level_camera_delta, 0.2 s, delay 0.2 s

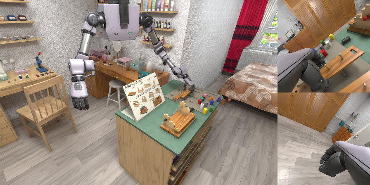R -278 452 633, 0 100 0, 33 0 -94, 3, tips 15 37 125, 21 56 125, 5 55 125, -12 57 122, -30 57 109. L 502 686 1246, 0 100 0, -73 0 69, 37, tips 15 -21 124, 23 -73 126, 5 -73 125, -13 -73 121, -33 -68 109. Base. Camera 1510, 1 49 87, 100 -2 0

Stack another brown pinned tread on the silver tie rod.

R500500500500500500501t499501499i500500500m500501501r500500500l500500500 L489474446498500501485t501479495i499512498m500505499r500503499l500500500 B500500500
